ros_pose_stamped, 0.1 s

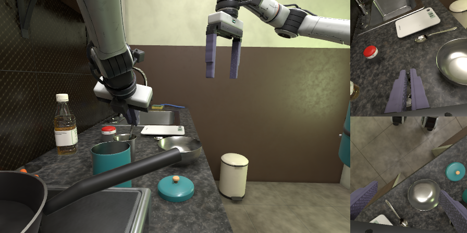R 440 8 298, 0 0 -100, 0 100 0, 128. L 608 237 152, 58 -50 -64, -75 -63 -20, 8. Camera 125 527 281, 70 -68 -20, -70 -72 2
right_pose: {position: {x: 0.4405, y: 0.0077, z: 0.2975}, orientation: {x: 0.000, y: -1.000, z: 0.000, w: 0.000}}
right_gripper: {position: 0.1280}
left_pose: {position: {x: 0.6078, y: 0.2371, z: 0.1520}, orientation: {x: 0.801, y: -0.422, z: 0.414, w: 0.094}}
left_gripper: {position: 0.0084}

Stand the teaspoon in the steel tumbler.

right_pose: {position: {x: 0.4402, y: 0.0077, z: 0.2980}, orientation: {x: 0.000, y: -1.000, z: 0.000, w: 0.000}}
left_pose: {position: {x: 0.6080, y: 0.2369, z: 0.1385}, orientation: {x: 0.801, y: -0.422, z: 0.414, w: 0.094}}
left_gripper: {position: 0.0002}
